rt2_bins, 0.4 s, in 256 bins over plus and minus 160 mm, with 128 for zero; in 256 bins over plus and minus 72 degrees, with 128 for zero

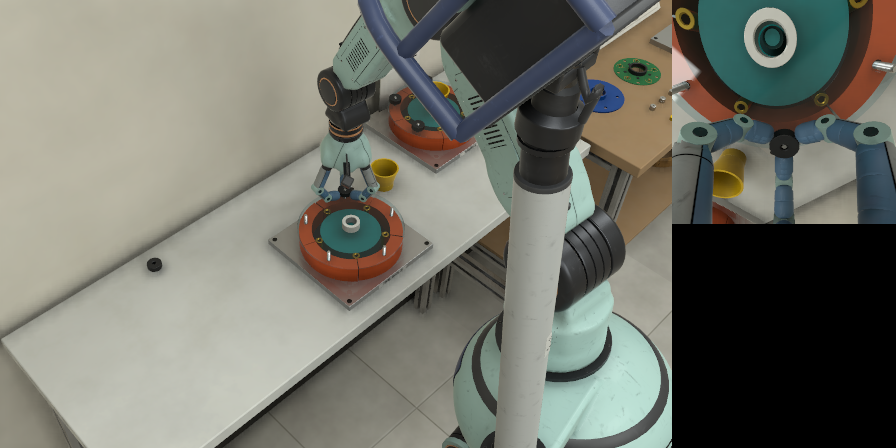R 427 -116 893, 0 0 -100, 99 16 0, 23, tips 0 -19 133, 17 10 133, -17 10 133. Base. Camera -211 755 1932, 42 -55 -72, -79 -61 1

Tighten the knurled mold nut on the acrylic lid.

0 128 128 128 128 128 128 244 128 129 126 126 126 125 130 127 126 128 128 128
